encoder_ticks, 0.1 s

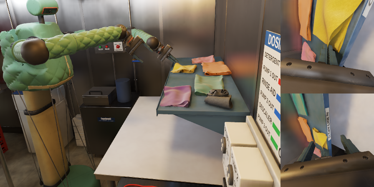R joints 98 45 -90 113 -119 65 -31, 846 -104 1384, 66 22 -72, -70 -19 -69, 77. L joints 91 37 -94 96 42 -66 -17, 987 141 1290, 76 3 -65, -64 -3 -76, 3. Torso joints 910. Base. Camera 1225 -1418 1646, -30 89 -34, 95 29 -8
3161,2560,1020,3335,694,2792,1700,77,3079,2472,983,3139,2531,1297,1858,3,910,0,0,2048

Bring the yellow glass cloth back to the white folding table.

3152,2541,1026,3290,725,2783,1685,70,3076,2473,983,3143,2526,1298,1862,6,910,0,0,2048
